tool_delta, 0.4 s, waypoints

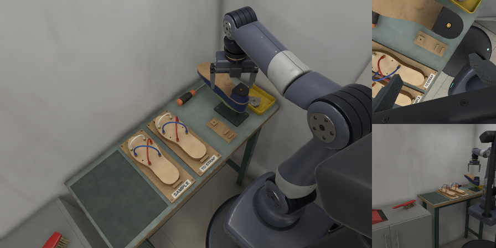R 106 627 568, -1 100 1, 100 1 -3, 110. Base. Camera 884, -6 83 55, 100 7 0

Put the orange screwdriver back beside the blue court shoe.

R489605488498499447500
